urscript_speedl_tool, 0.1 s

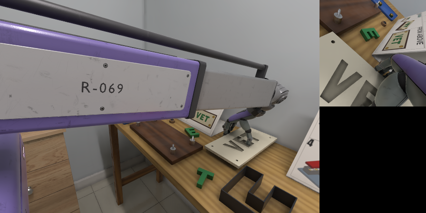R 324 361 592, 9 99 -12, -63 15 76, 82, tips 15 -1 122, 21 96 121, 4 95 123, -12 94 120, -28 93 103. Base. Camera 391, 1 36 93, 100 -2 0

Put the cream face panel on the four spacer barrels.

speedl(in_tool([-0.003, -0.003, -0.017, 0.00, 0.00, 0.00]), a=5)
rq_move(73)
set_thumb([0.000, 0.000, 0.000])
set_index([0.000, 0.000, 0.000])
set_middle([0.000, 0.000, 0.000])
set_ring([0.000, 0.000, 0.000])
set_little([0.000, 0.000, 0.000])
set_base([0.000, 0.000, 0.00])
